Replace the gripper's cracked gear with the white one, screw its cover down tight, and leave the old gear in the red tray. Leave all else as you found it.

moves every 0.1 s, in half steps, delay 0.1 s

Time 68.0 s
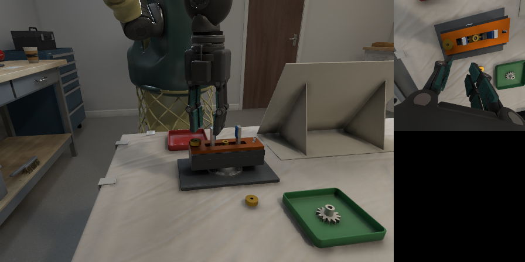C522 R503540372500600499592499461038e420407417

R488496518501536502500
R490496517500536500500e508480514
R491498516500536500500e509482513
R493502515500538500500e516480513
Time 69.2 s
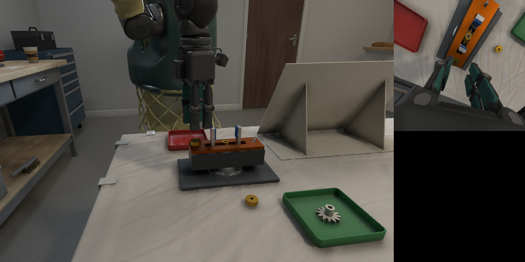C522 R497541382500600500531500405038e431393426

R499510513500536500500
R498512511500536500500
R497526507500536500500
R500542503500530500500
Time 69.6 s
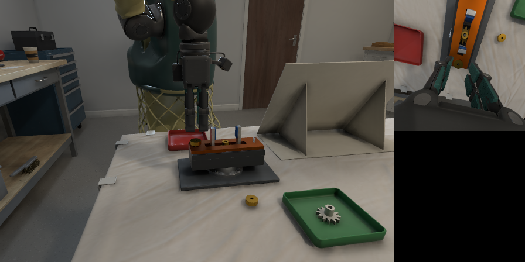C522 R497544384500600500503500400038e439390429

R500546500500504500500e542518487
R500538500500480500500e523520484
R500520500500482500500e506514488
hold
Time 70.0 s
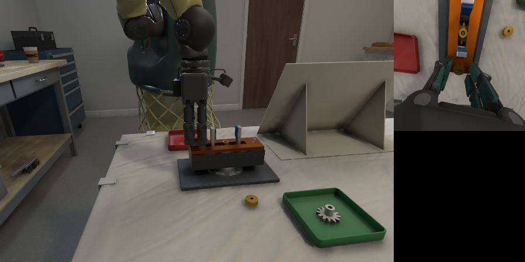C522 R497553385500600500499500400038e447394426

hold
hold
R498502501500514500495
R497504502500524500475
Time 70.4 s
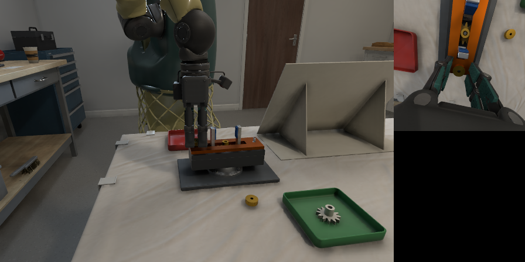C522 R497553384500600500500500400038e447394426

R500502503500518500500
hold
hold
R500500503500496500500
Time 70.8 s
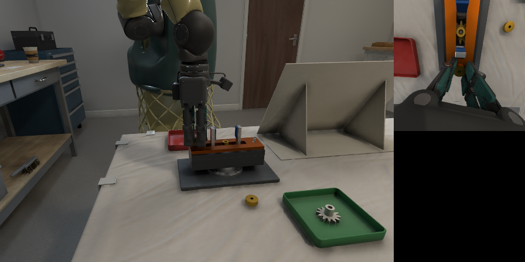C522 R497554385500600500488500401021e450394427

R500500503500478500500
R500502503501456502500e468512486
R500502503501430502500
R500502503502408499490e432528472
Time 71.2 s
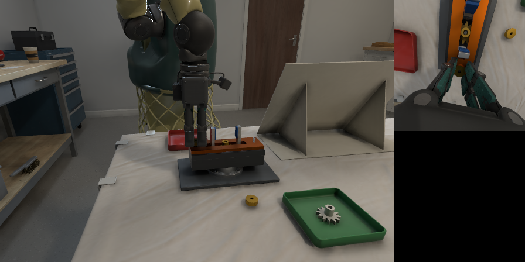C522 R497554385500600500505500400021e447395426

R500500503502400499500e422534469
R500500503502398499500e419540469
R500500503502398499500e422544469
R500500503502398499500e427546473
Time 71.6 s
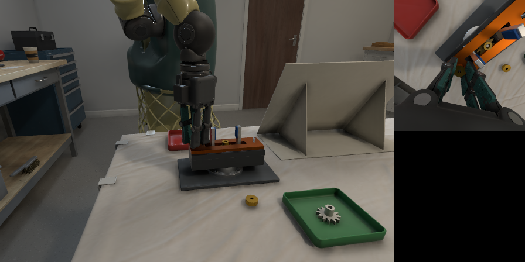C522 R497554385500600499570500428021e433401420

R501500502502398499500e431546475
R501500502500398500500e438548478
R501500502500398500500
R501500502502398499500e449544482
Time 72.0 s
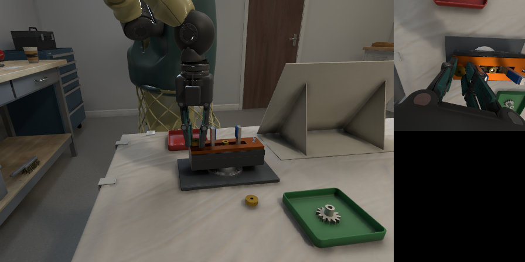C522 R497554385500600499600500498021e419410415

R500500503502398499500e451544483
R500500503500398500500e456540487
R500500503500398500500
R500498503500398500500e466536490
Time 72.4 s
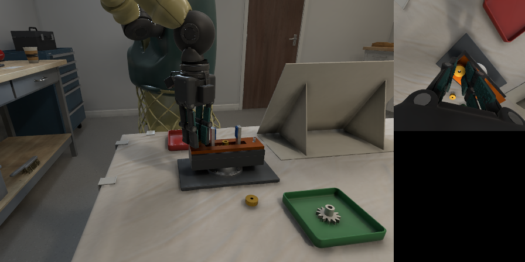C522 R497554385500600500573500568021e409418412

R500498503500398500500
R500498503500400500500e473532492
R500498503500400500500
R500498503500398500500e475530493
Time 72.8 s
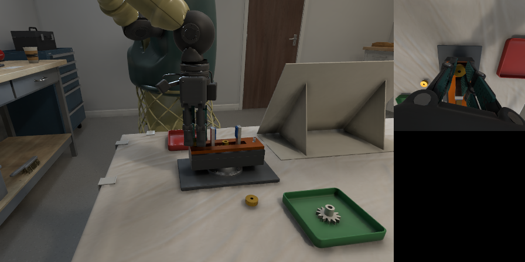C522 R497554385500600500505500600021e403425410

R500498503500398500500
R500498503500398500500e482524495
R500498503500398500500e482526495
R500496503500400500500e482526495
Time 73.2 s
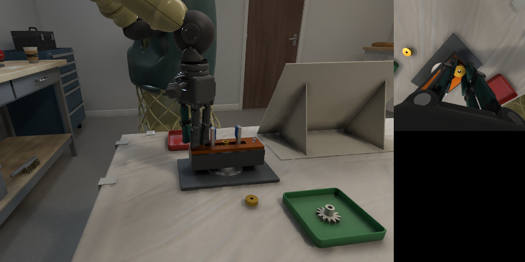C522 R497554385500600500427500568021e397432408

R500496503500398500500
R501496502500398500500e488520496
R501496502500400500500
R501496502500398500500e489520498
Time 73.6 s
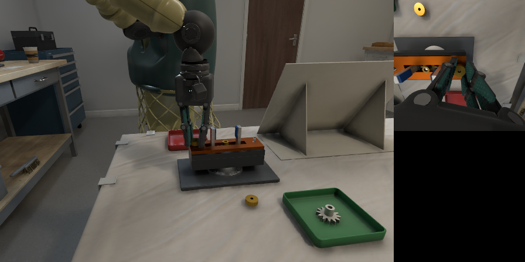C522 R497554385500600500400500498021e395436407

R500496503500398500500
R500496503500404500500e489516498
R500496503500422500500
R500496503500444500500
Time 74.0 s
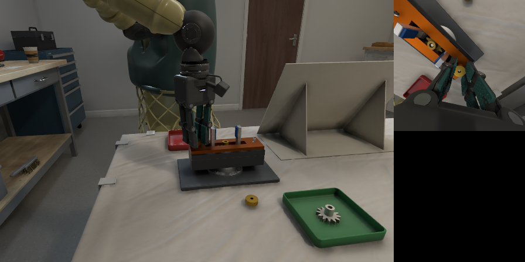C522 R497554385500600500423500436021e393439407

R500496503500468500500
hold
hold
R500496503500502500514
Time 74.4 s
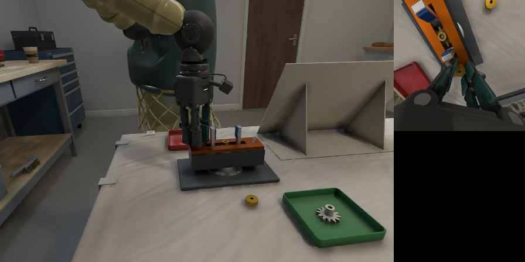C522 R497554385500600500443500418021e392440407

R500496503500502500507
hold
hold
R502500499500504500500
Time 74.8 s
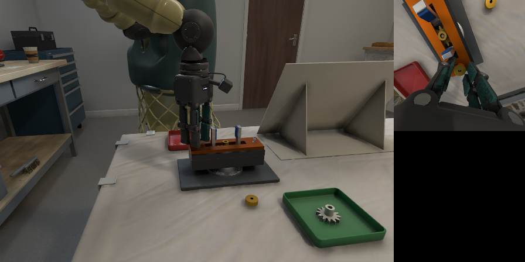C522 R496553385500600500443500418027e392440407

R502500499500522500500e502504499
R501500502500544500500
R501500502500570500500e506492501
R501498502500590500500
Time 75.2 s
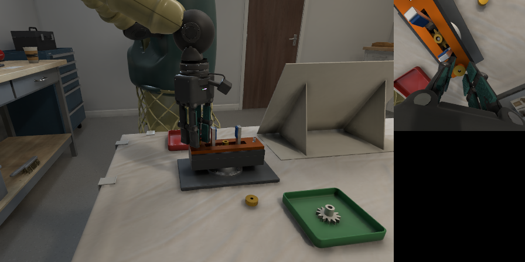C522 R496553385500600500425500434028e393439407

R501498502500598500500e510484503
R501500502500602500500
R500500500500602500500e511484502
R500500500501602502500
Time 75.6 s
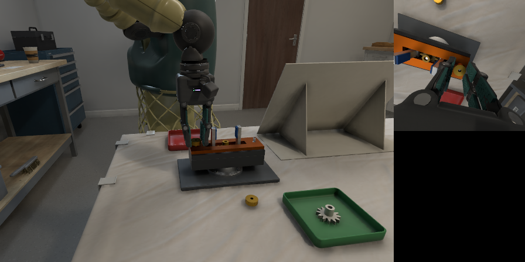C522 R497553385501600500400501494028e395436408

R501500502500602500500e514480502
R503498500500604500500
R500498500500604500500e515480504
R500500500500602500500
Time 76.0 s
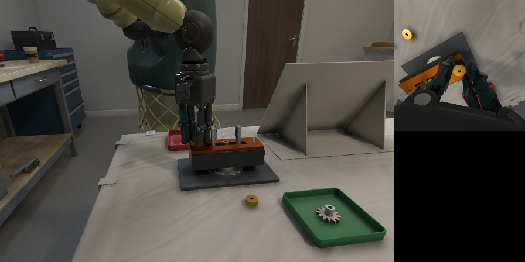C522 R497553385500600500433500574028e398430409

R498500501500602500500e516478506
R501498502501602502500
R501500502501604502500e523474506
R500498500498604501500
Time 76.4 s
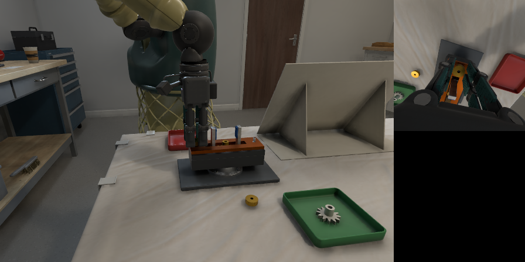C522 R497554385500600500505500600028e403425410

R500498500500604500500e526470509
R501498502500602500500e527472508
R501500502500602500500
R501500502500602500500e537464511
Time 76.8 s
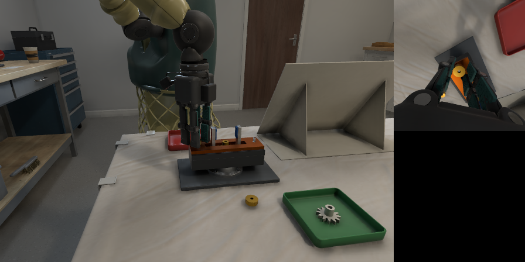C522 R496554385500600500575500566028e410417412

R500500500500602500500
R500500500500604500500e544464513
R500500500500604500500
R500498500500602500500e551462518
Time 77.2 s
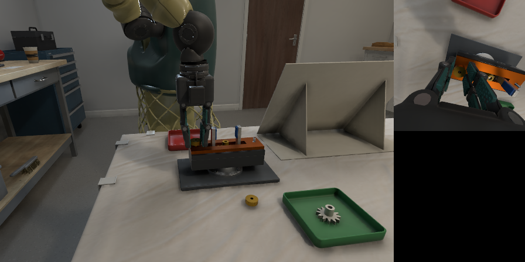C522 R497554385500600500600500503028e417411414

R500498500500602500500
R500500500500602500500e562462522
R503500500500602500500
R501500502500602500500e569466525
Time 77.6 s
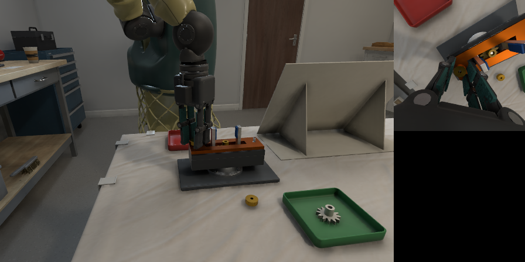C522 R497554385500600500565500424028e433400420

R501498502500602500500
R500498500500602500500e570472527
R500498500500602500500
R501500502500600500500
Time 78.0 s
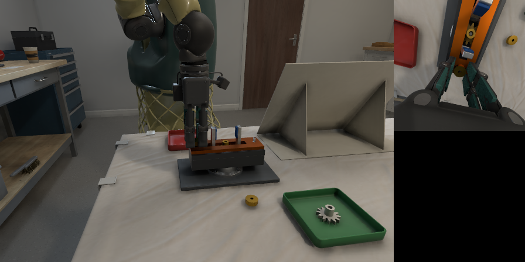C522 R496554385500600500492500400028e449394426

R501500502501582502500
R501500502501558502500e562488525
R500500500500532500500
hold
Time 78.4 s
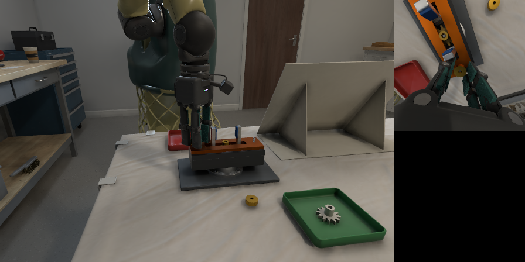C522 R497554385500600500442500418028e460392431

hold
R498500501500500500500
R500500500500500500485
hold
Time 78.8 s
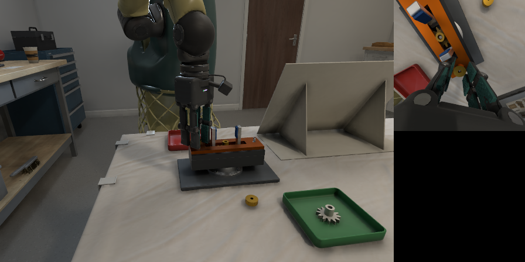C522 R497554385500600500438500421028e461391432

hold
hold
R500500503500498500500
R500498503500480500500e509498506
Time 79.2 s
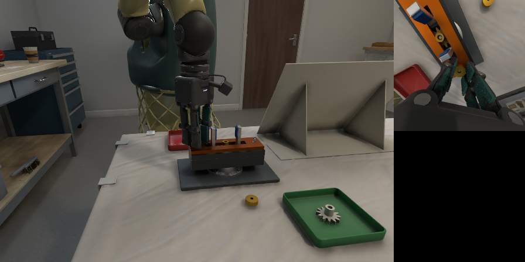C522 R497554385500600500439500421021e461391431

R500498503500458500500e515498507
R500498503500436500500
R500498503500418500500
R500498503500408500500
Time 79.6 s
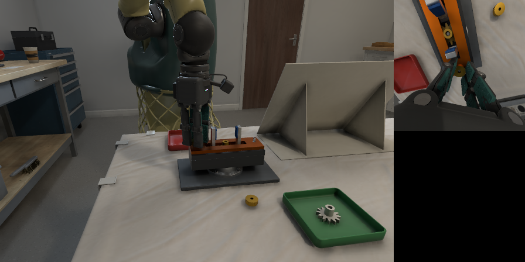C522 R497554385500600500472500404021e459392431

R500498503500402500500
R500498503500400500500e432518472
R500498503500400500500
R500498503502398499500e423526471
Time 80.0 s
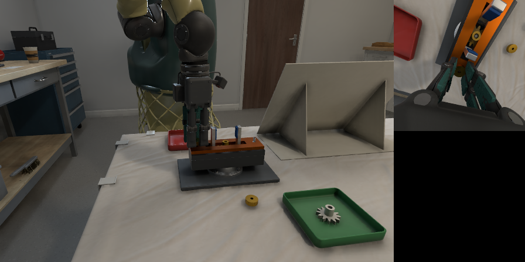C522 R497554385500600499544500410021e446395425

R500498503502398499500e418532470
R500498503502400499500e421536470
R500498503502398499500e421540470
R500498503500398500500e424542472
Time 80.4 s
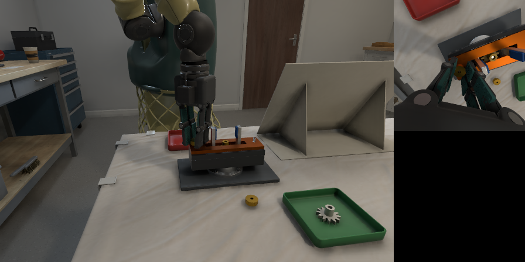C522 R497554385500600499591500457021e435400421

R500496503500400500500
R500496503502400499500e436544479
R501498502503398500500e438546478
R501498504500400500500e445546480
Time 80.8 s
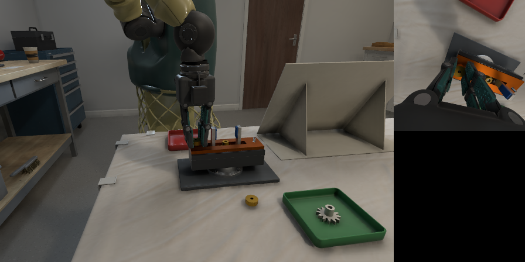C522 R497554385500600500595500532021e421408416

R501498504500400500500
R500498503502400499500e455540488
R500496503502398499500e458540488
R500496503500398500500e460538489
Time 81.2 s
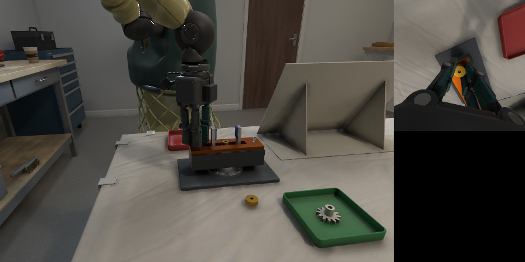C522 R497554385500600500537500593021e408419412

R500496503500400500500
R500496503500400500500e470532492
R500496503500398500500
R500496503500398500500e474530494
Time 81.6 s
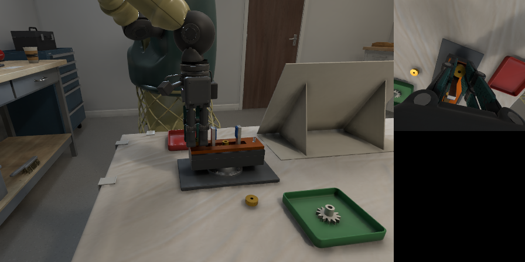C522 R497554385500600500471500596021e403424410

R500496503500400500500
R500496503500400500500e478526496
R500496503500398500500
R500496503501400502500e482524495
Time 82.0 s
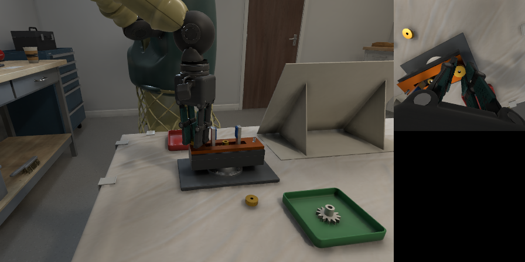C522 R497554385500600500408500540021e398431408

R500494503501400502500
R500494503500400500500e482520498
R500494503500398500500
R500494503500398500500e486518498
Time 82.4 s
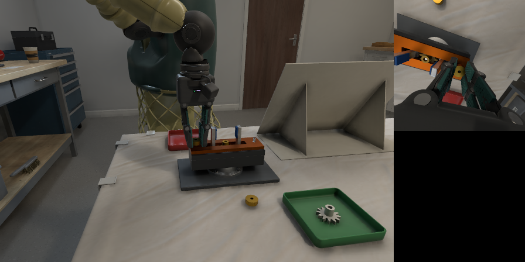C522 R497554385500600500403500475021e395435408

R500494503501400502500e481528497
R500494503501414502500e482532495
R500494503500436500500
R500494503500462500500
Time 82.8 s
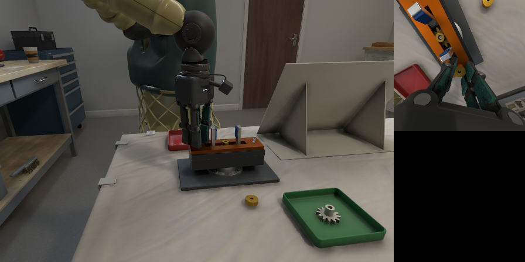C522 R497554385500600500444500417021e392441407

R500494503500484500500
hold
hold
R498494501500500500515
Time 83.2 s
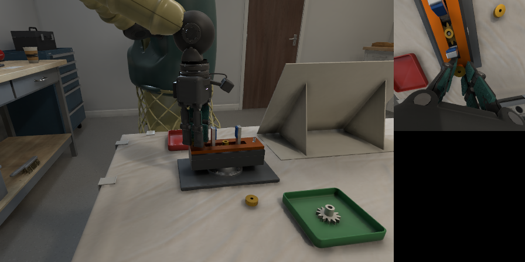C522 R497554385500600500460500408021e392441407

R498494501500500500507
hold
R501498502
R503500500501506502500
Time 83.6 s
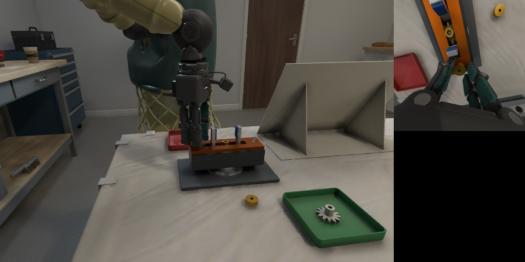C522 R496553385500600500460500408028e391441407

R501500502500526500500
R500500500500550500500e500498500
R500498500500574500500
R501500502500592500500e508488501
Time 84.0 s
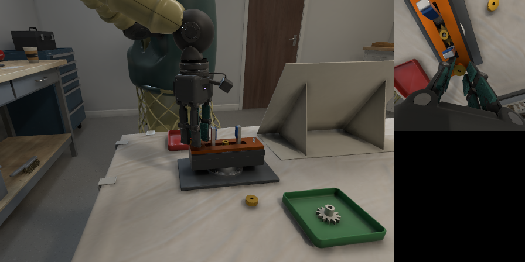C522 R496553385500600500436500423028e392440407

R503500500500600500500
R501498502500600500500e510486503
R501498502500600500500
R501500502500600500500e511484502
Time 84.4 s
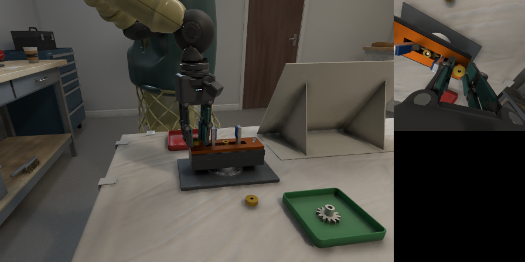C522 R497553385500600500402500478028e394437407

R500498500500600500500
R500498500500600500500e512480504
R501498502500600500500
R500500503500600500500e515480504
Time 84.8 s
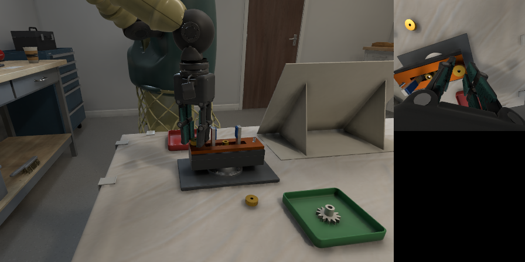C522 R497553385500600500415500552028e396433408

R501500502500598500500
R500500500500598500500e515480504
R500500500501600502500
R501500502501600502500e525476504
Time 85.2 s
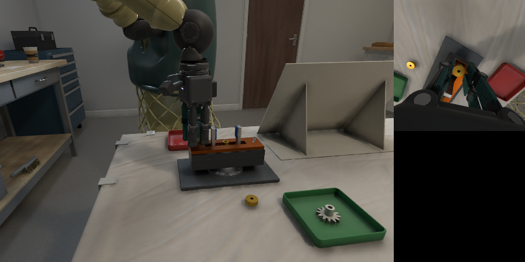C522 R496553385500600500484500599028e401427410

R503498500500600500500
R500500500500600500500e523472508
R500500500500600500500e525472507
R502498499500600500500e530470508
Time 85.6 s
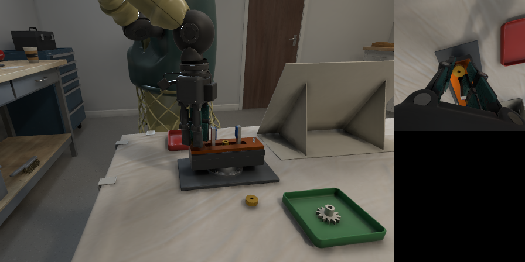C522 R496554385500600500557500582028e406421411

R501498502500600500500e534466510
R501500502498598501500
R501498502500598500500e541464513
R501498502500600500500e541468513
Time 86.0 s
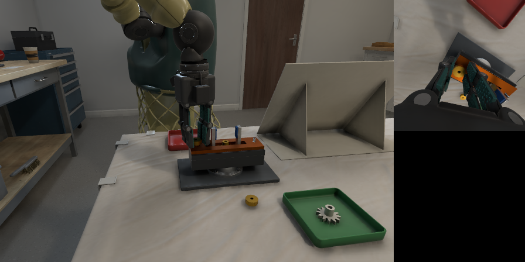C522 R496554385500600500596500529028e413414413

R500500500500600500500
R500500500500600500500e554462518
R501498502500600500500
R500498500500600500500e562462522
